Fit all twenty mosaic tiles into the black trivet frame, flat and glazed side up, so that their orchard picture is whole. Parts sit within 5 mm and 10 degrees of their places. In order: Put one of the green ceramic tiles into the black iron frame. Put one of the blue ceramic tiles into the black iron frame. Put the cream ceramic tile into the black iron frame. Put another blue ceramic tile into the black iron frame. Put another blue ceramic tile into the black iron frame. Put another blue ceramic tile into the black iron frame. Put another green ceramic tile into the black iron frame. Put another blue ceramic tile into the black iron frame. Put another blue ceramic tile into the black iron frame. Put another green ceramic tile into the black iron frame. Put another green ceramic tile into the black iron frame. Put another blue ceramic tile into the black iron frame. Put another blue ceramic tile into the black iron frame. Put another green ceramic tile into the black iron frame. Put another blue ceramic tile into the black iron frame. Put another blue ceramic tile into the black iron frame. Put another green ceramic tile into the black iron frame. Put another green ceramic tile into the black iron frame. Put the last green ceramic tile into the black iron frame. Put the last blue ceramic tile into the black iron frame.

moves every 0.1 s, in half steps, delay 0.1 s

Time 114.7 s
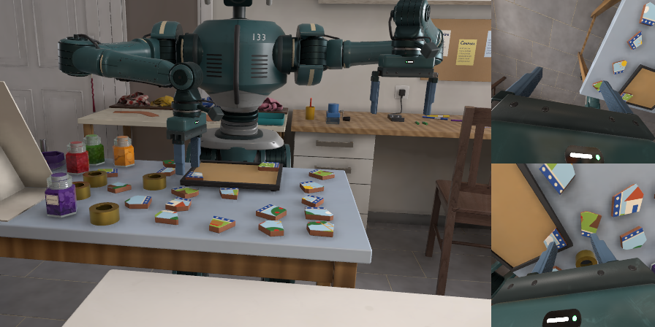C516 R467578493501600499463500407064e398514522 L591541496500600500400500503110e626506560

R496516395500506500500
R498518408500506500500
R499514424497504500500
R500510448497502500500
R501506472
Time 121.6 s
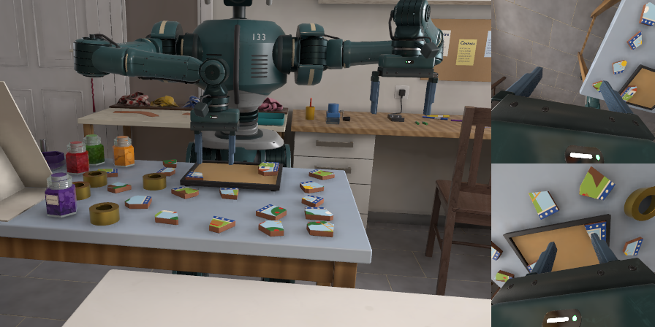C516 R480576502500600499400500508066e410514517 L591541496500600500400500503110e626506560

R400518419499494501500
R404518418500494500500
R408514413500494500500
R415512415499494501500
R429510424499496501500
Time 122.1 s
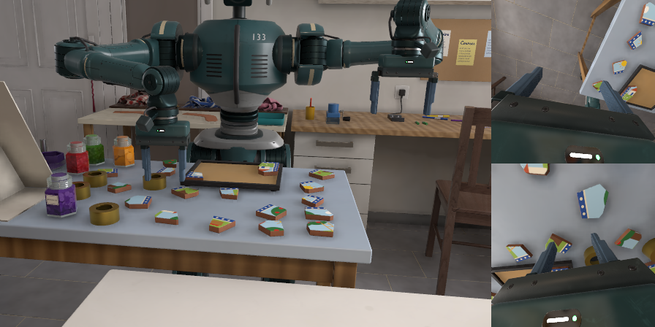C516 R454580480500600499400500502066e395515524 L591541496500600500400500503110e626506560

R446510438499496501500
R470506460
R488504481
R499502493
hold
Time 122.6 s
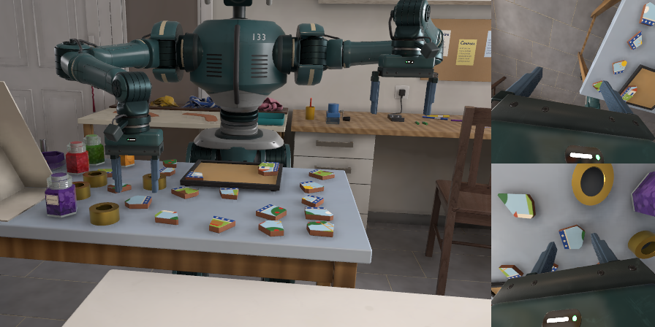C516 R444582468499600499400499500066e395517524 L591541496500600500400500503110e626506560

R500500500
hold
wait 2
R500506500e501496499
R500514500
R499522499
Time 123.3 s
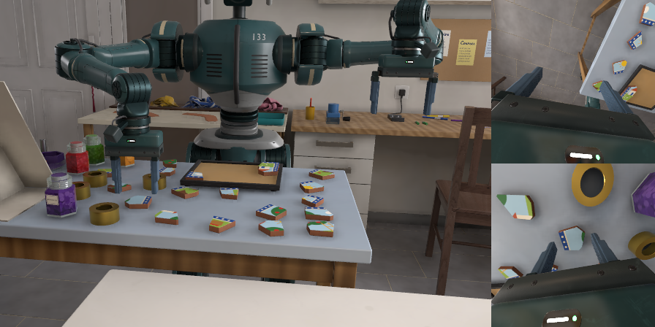C516 R444583468499600499400499500066e396516524 L591541496500600500400500503110e626506560

R499526499
R500520500
R500512500
R500506500
hold
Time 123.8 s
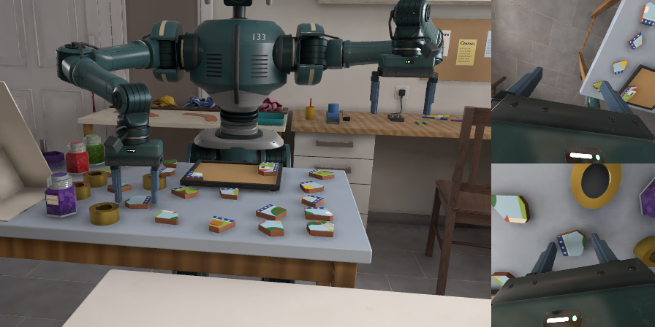C516 R444588468499600499400499500066e396518524 L591541496500600500400500503110e626506560

hold
hold
R500500500500500500481
hold
hold
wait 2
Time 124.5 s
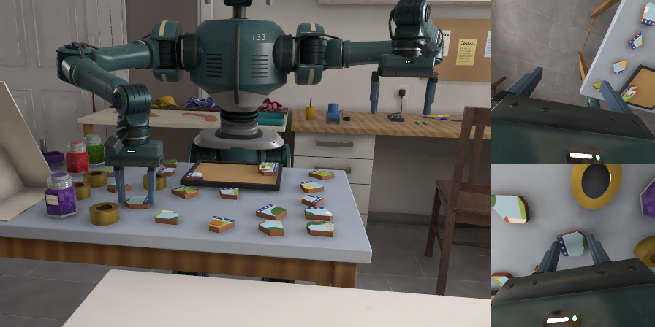C516 R444588468499600499400499500051e396518524 L591541496500600500400500503110e626506560

hold
R500494500500498500494
R503480503500494500500
R507464513500478500500
R515454530500452500500
R523456544500428500500
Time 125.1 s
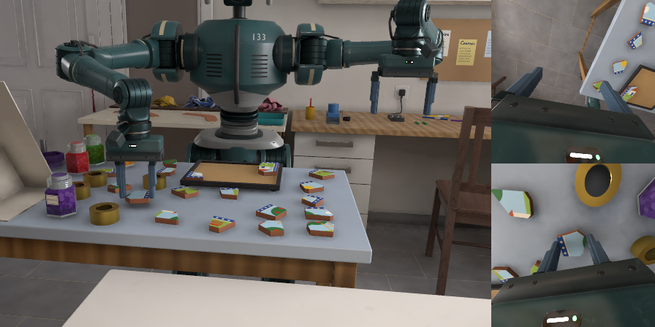C516 R444584469499600499400499492051e395517524 L591541496500600500400500503110e626506560

R532466553501414499500
R534478556503408500500
R536488557501406501500
R534492559500406500500e494488503
R531496559501406499500
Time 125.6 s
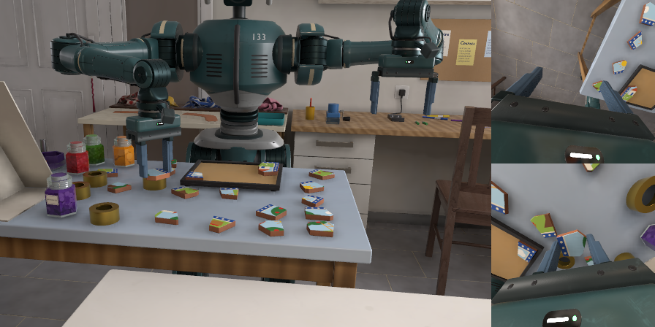C516 R452576482500600499435499424051e392513526 L591541496500600500400500503110e626506560

R530498557501404499500
R530502557500406500500
R531504559500406500500
R533506557501406501500
R534506556501404501500
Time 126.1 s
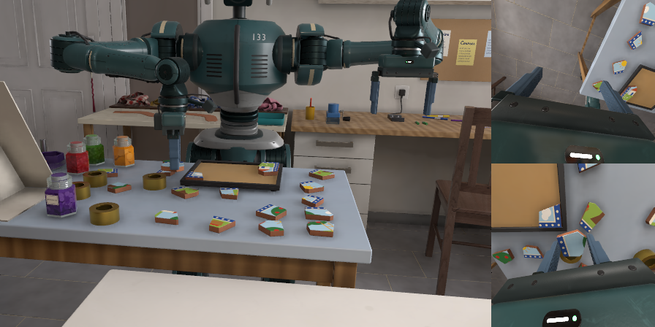C516 R461576498501600499518499402051e392512527 L591541496500600500400500503110e626506560

R534506556500404500500e519496488
R533506557501406499500
R533506554501408499500
R530510549500418500500
R525512540500434500500
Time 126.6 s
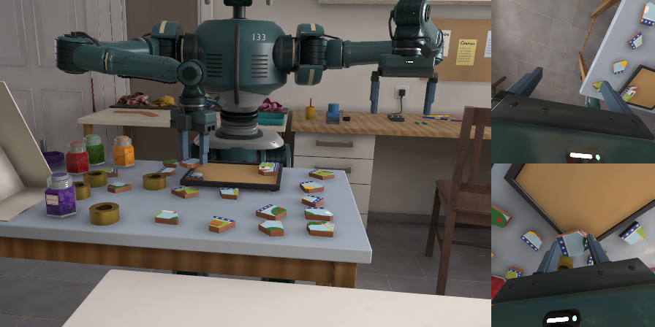C516 R471577513501600501588499452051e397513523 L591541496500600500400500503110e626506560

R516510529501454501500
R508508514500476500500
R503506506500492500500
hold
hold
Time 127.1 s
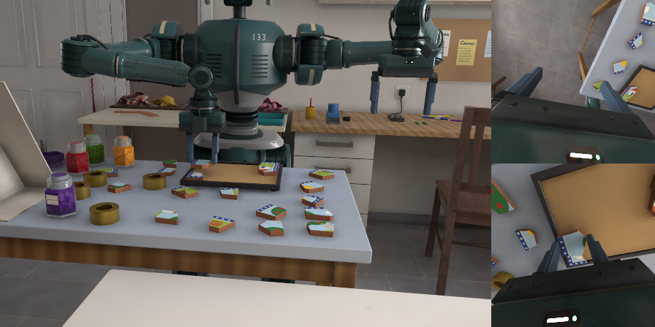C516 R475580520501600501599499487051e400514521 L591541496500600500400500503110e626506560

R499500499500500500500
hold
R500500500
hold
R501504501
R501508499
R501512499
R500514500
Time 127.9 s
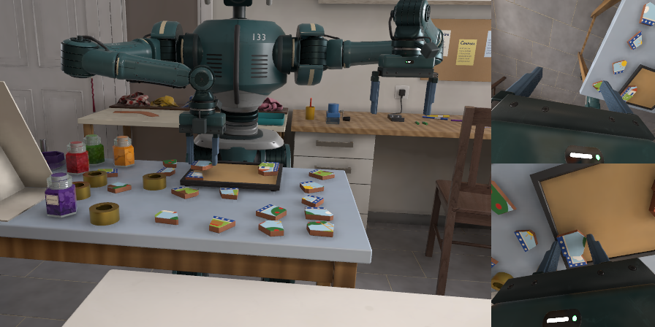C516 R475581519500600501599500487051e400515521 L591541496500600500400500503110e626506560

R497516500
R496514499
R497510500
hold
R500502500
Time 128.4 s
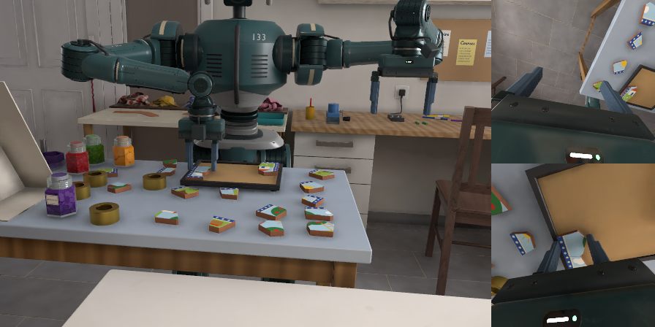C516 R474584519501600501599500487051e400517521 L591541496500600500400500503110e626506560

hold
hold
R500500500500500500514
R500500500500500500507
hold
hold
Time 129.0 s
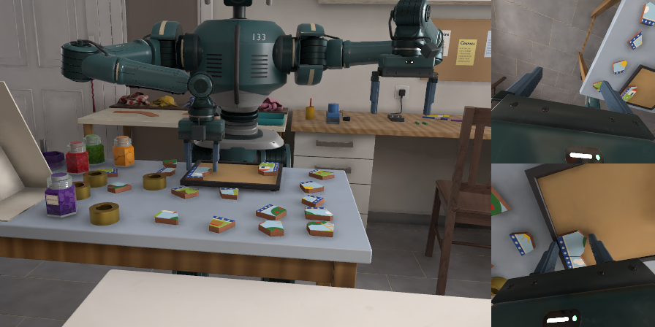C516 R475585519501600501599499487058e400517521 L591541496500600500400500503110e626506560

R499492499
R499478496
R496464473500496500500
R494454436500490500500
R489460405500488500500e500470500
R485476387500486500500 L500500500
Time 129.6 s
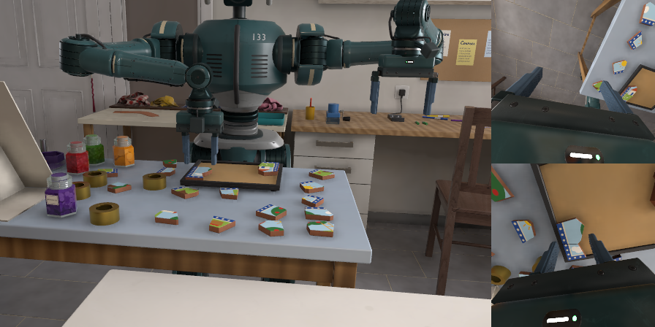C516 R474578513501600501600500491058e399513522 L591541496500600500400500503110e626506560

R481496379500484500500
R481508377500484500500
R481514377500484500500
R483518378497484500500
R484520379497484500500
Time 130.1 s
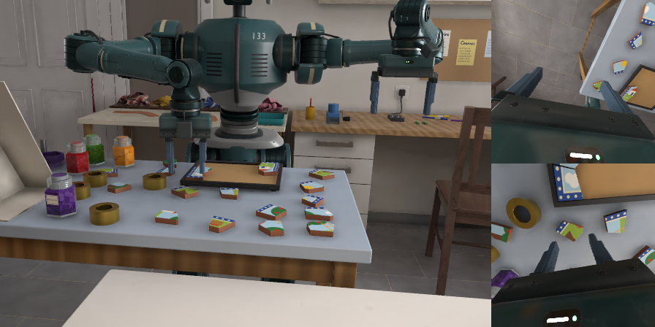C516 R469576481501600502600499505058e404512519 L591541496500600500400500503110e626506560

R487520382497484500500
R488518395499486501500
R489516414499490501500
R493512440497492500500
R495508469
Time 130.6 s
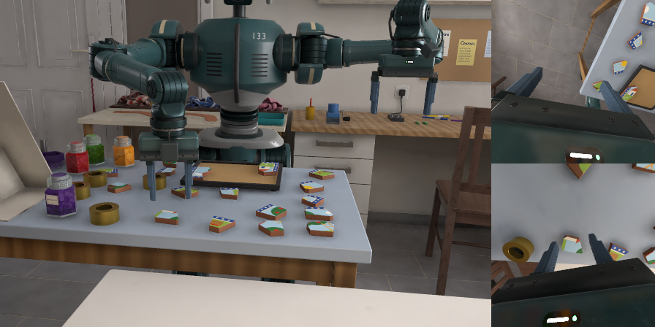C516 R465581452500600502598499518058e422516513 L591541496500600500400500503110e626506560

R497504486
hold
hold
hold
hold
R500506500
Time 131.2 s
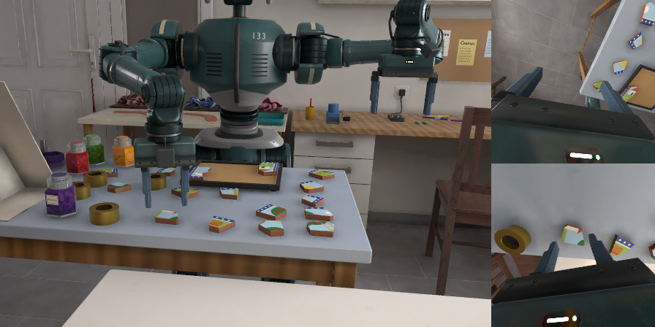C516 R464582448501600501598499520058e426517512 L591541496500600500400500503110e626506560

R499514499500498500500
R497522500
R497526503
R497522503
R499514501
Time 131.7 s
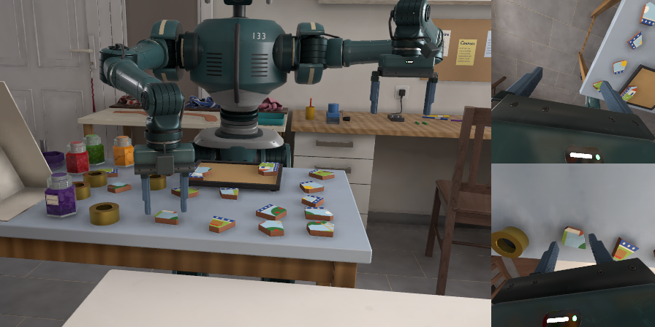C516 R463586448500600501598499520058e426519513 L591541496500600500400500503110e626506560

R500506500
hold
hold
R500500500500500500482
hold
hold
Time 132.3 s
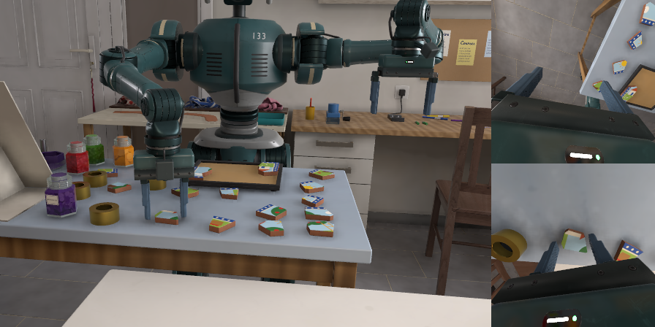C516 R463588448500600501598499520057e426520513 L591541496500600500400500503110e626506560

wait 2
R500500500500500500494
R501496501
R503484503500502500500
R505468509500506500500
R519452537500520500500
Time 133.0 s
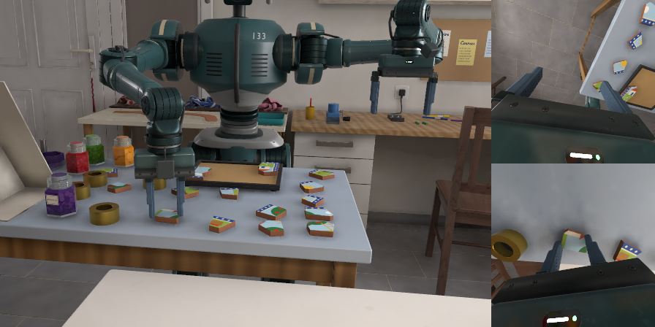C516 R464586448500600501598499520043e425519513 L591541496500600500400500503110e626506560

R534444567500534500500
R546452591500546500500
R556470607503554500500
R561488613503558500500e482484504
R561498613501560499500e494484503
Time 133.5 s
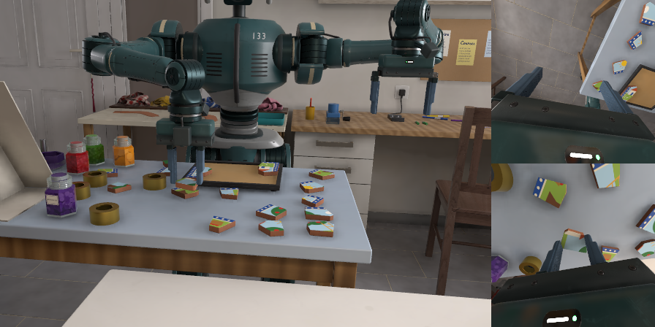C516 R473575467500600500599500487043e415512515 L591541496500600500400500503110e626506560

R563504612501560499500e504494499
R566506609501560499500
R567510610501558499500
R564514610501558499500
R562514610503558500500
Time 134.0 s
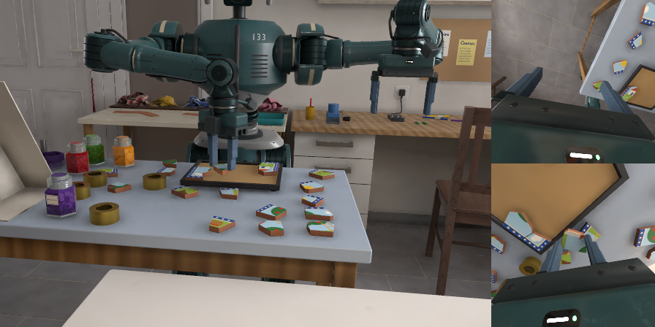C516 R490576496501600500577499437043e418511514 L591541496500600500400500503110e626506560

R559512604503556500500
R551512590500548500500
R537510567500536500500
R522506540501522499500
R508504520501512499500
